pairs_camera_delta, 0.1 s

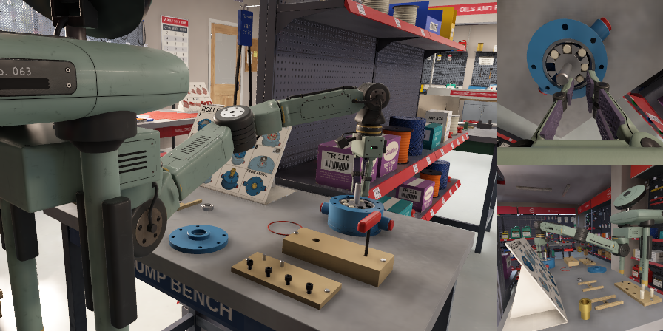R 308 61 1049, -3 97 24, -13 -24 96, 20. Base. Camera 399, 3 -97 -24

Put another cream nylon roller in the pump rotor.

position x=-2 y=-39 z=-9 rotation rx=+0.0 ry=-0.5 rz=-0.1 grip=+5 | base forward=+0 left=+0 turn_left=+0.0
